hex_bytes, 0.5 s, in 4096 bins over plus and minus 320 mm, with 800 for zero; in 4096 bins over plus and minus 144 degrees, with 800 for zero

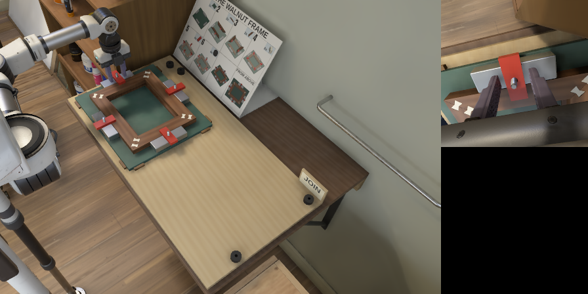R -324 963 1079, 0 100 0, 79 0 61, 41. Base. Camera 1028, 4 78 62, 100 -5 0

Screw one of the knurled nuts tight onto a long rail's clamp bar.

7F28EE6FA7FF80076D9F4800800800
